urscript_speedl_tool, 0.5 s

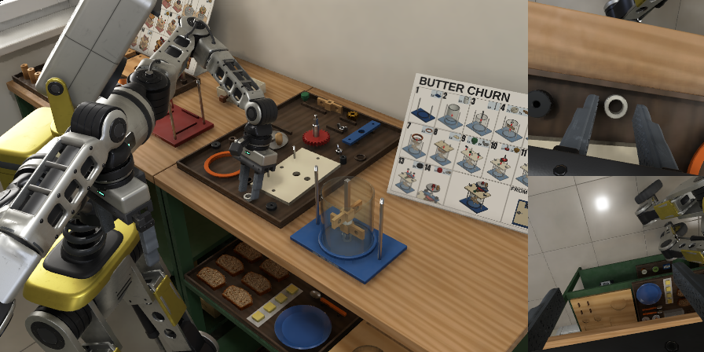R -259 638 747, 0 100 0, -71 0 70, 110. L -106 937 1260, -22 96 -19, -66 0 75, 36. Base. Camera 970, -4 58 81, 100 7 0

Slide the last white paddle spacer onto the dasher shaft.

speedl(in_tool([0.000, 0.000, 0.000, 0.00, 0.00, 0.00]), a=5) # right
rq_move(0) # right
speedl(in_tool([-0.004, 0.001, 0.017, 0.00, 0.00, 0.00]), a=5) # left
rq_move(171) # left
set_base([0.000, 0.000, 0.000])
